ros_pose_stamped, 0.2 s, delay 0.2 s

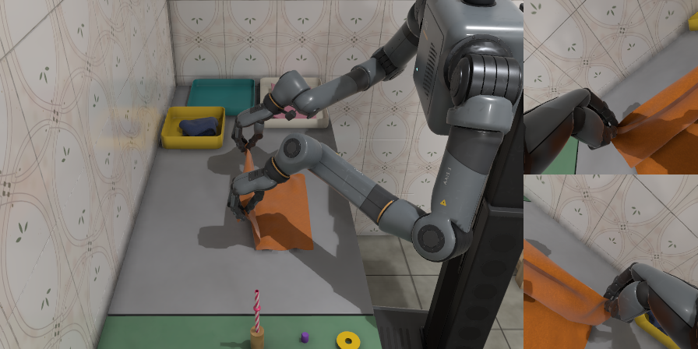R 552 -148 941, 11 2 -99, 99 12 11, 0, tips 17 44 121, 24 58 124, 6 57 123, -13 52 121. L 522 131 937, 12 1 -99, -99 -12 -12, 0, tips 17 -43 121, 24 -56 124, 6 -54 124, -13 -50 121. Base. Camera 380 1099 1734, 8 -81 -58, -99 -10 0
right_pose: {position: {x: 0.5525, y: -0.1482, z: 0.9411}, orientation: {x: 0.661, y: 0.748, z: 0.043, w: 0.038}}
right_gripper: {position: 0.0000}
right_thumb: {thumb_x: 0.0169, thumb_y: 0.0438, thumb_z: 0.1214}
right_index: {index_x: 0.0245, index_y: 0.0577, index_z: 0.1245}
right_middle: {middle_x: 0.0056, middle_y: 0.0566, middle_z: 0.1235}
right_ring: {ring_x: -0.0130, ring_y: 0.0524, ring_z: 0.1212}
left_pose: {position: {x: 0.5218, y: 0.1306, z: 0.9365}, orientation: {x: -0.747, y: 0.662, z: -0.039, w: 0.043}}
left_gripper: {position: 0.0000}
left_thumb: {thumb_x: 0.0166, thumb_y: -0.0431, thumb_z: 0.1211}
left_index: {index_x: 0.0243, index_y: -0.0563, index_z: 0.1241}
left_middle: {middle_x: 0.0056, middle_y: -0.0538, middle_z: 0.1238}
left_ring: {ring_x: -0.0128, ring_y: -0.0502, ring_z: 0.1208}
base: {forward: 0.0000, left: 0.0000, turn_left: 0.000}

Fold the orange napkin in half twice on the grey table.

right_pose: {position: {x: 0.5774, y: -0.1463, z: 0.9258}, orientation: {x: 0.662, y: 0.748, z: 0.037, w: 0.032}}
right_thumb: {thumb_x: 0.0203, thumb_y: 0.0657, thumb_z: 0.1105}
right_index: {index_x: 0.0234, index_y: 0.0410, index_z: 0.1173}
right_middle: {middle_x: 0.0056, middle_y: 0.0512, middle_z: 0.1210}
right_ring: {ring_x: -0.0131, ring_y: 0.0524, ring_z: 0.1213}
left_pose: {position: {x: 0.5434, y: 0.1342, z: 0.9183}, orientation: {x: -0.747, y: 0.663, z: -0.030, w: 0.033}}
left_thumb: {thumb_x: 0.0207, thumb_y: -0.0642, thumb_z: 0.1110}
left_index: {index_x: 0.0234, index_y: -0.0404, index_z: 0.1172}
left_middle: {middle_x: 0.0056, middle_y: -0.0467, middle_z: 0.1205}
left_ring: {ring_x: -0.0130, ring_y: -0.0506, ring_z: 0.1208}
